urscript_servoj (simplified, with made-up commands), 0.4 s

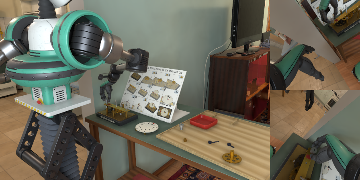R joints 68 0 -96 65 86 -41 -26, 414 197 919, 2 -1 -100, 6 100 -1, 23, tips 15 28 124, 24 66 126, 6 66 126, -10 42 57, -22 41 52. L joints -57 20 37 139 45 -54 -8, 229 382 941, 0 1 -100, -100 0 0, 96, tips 15 12 123, 21 -106 124, 4 -106 125, -13 -107 122, -28 -104 102. Torso joints 396. Base. Camera -470 -890 1390, 69 66 -29, 68 -73 -5
right: servoj([1.1886, -0.0034, -1.6783, 1.1423, 1.5007, -0.7186, -0.4528])
right: rq_move(195)
right: set_thumb([0.015, 0.028, 0.124])
right: set_index([0.024, 0.066, 0.126])
right: set_middle([0.006, 0.066, 0.126])
right: set_ring([-0.010, 0.042, 0.057])
right: set_little([-0.022, 0.041, 0.052])
left: servoj([-0.9902, 0.3539, 0.6431, 2.4176, 0.7918, -0.9352, -0.1385])
left: rq_move(0)
left: set_thumb([0.015, 0.012, 0.123])
left: set_index([0.021, -0.106, 0.124])
left: set_middle([0.004, -0.106, 0.125])
left: set_ring([-0.013, -0.107, 0.122])
left: set_little([-0.028, -0.104, 0.102])
set_torso([0.396])
set_base([0.000, 0.000, 0.0000])

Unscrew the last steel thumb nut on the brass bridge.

right: servoj([1.1100, 0.0342, -1.6492, 1.3556, 0.7456, -0.8358, 0.6261])
right: rq_move(162)
right: set_thumb([0.015, 0.022, 0.124])
right: set_index([0.024, 0.072, 0.125])
right: set_middle([0.006, 0.072, 0.125])
right: set_ring([-0.010, 0.040, 0.063])
right: set_little([-0.021, 0.039, 0.056])
left: servoj([-0.9897, 0.3544, 0.6421, 2.4161, 0.7912, -0.9344, -0.1388])
